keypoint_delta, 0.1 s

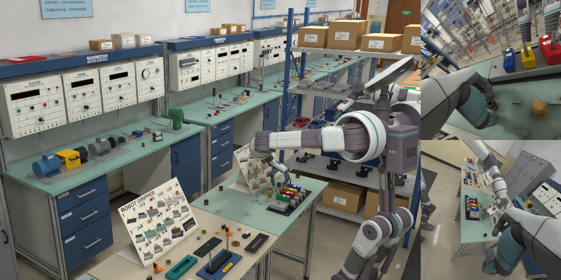R 881 785 2518, -1 100 0, -93 0 -36, 22, tips 24 29 133, 25 88 135, 9 54 92. L 450 1145 2349, 0 100 0, -100 0 8, 43, tips 21 -27 153, 33 -90 155, 9 -90 154. Base. Camera 1169, 0 34 94, 100 0 0

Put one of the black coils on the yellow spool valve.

R500500500504501501496501498t500500500i500500500m500499500 L500500500510501499491501500t500495500i500505500m500505500 B500500500
